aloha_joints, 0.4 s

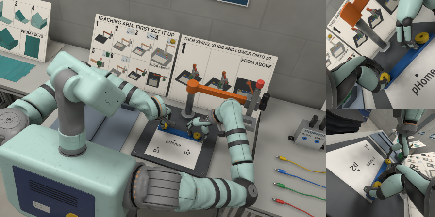R joints 42 56 -11 100 130 -111 -16, 489 -261 863, 0 0 -100, 6 100 0, 39, tips 33 15 102, 17 67 106, 4 67 105. L joints 107 17 -84 93 86 -101 131, 489 -121 867, 0 0 -100, -100 5 0, 27, tips 13 -28 101, 17 -67 105, 4 -68 105. Torso joints 165. Base. Camera -292 -337 1753, 69 20 -70, 34 -94 6
[1.861, 0.297, -1.474, 1.615, 1.509, -1.754, 2.289, 0.33, 0.013, -0.028, 0.101, 0.017, -0.067, 0.105, 0.004, -0.068, 0.105, 0.742, 0.979, -0.186, 1.742, 2.275, -1.941, -0.271, 0.49, 0.033, 0.015, 0.102, 0.017, 0.067, 0.106, 0.004, 0.067, 0.105, 0.165, 0.000, 0.000, 0.000]

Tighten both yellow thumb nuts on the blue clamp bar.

[1.856, 0.289, -1.480, 1.607, 1.495, -1.750, 2.296, 0.31, 0.017, -0.025, 0.104, 0.017, -0.062, 0.105, 0.004, -0.063, 0.105, 0.742, 0.980, -0.187, 1.742, 2.275, -1.940, -0.267, 0.46, 0.013, 0.017, 0.104, 0.017, 0.062, 0.106, 0.004, 0.062, 0.105, 0.165, 0.000, 0.000, 0.000]
